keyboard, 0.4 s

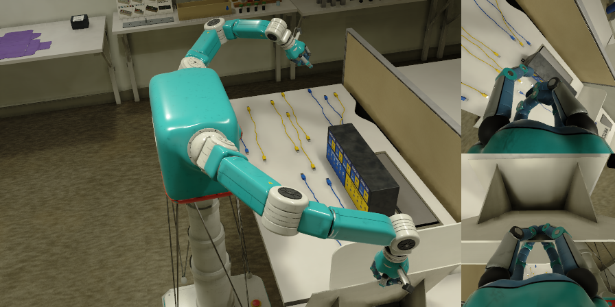R 349 1041 836, -2 99 14, -82 -10 56, 3, tips 0 -6 123, 7 0 123, 0 10 122, -10 0 122. L 265 840 1787, 63 77 13, 75 -64 16, 0, tips 0 -15 97, 18 0 123, 0 15 76, -18 0 123. Base. Camera 2014, -4 58 81, 100 7 0

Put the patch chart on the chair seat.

R> d4 f12 s21 x3 thumb 0 0 -1 index -1 -1 -1 ring 0 0 1
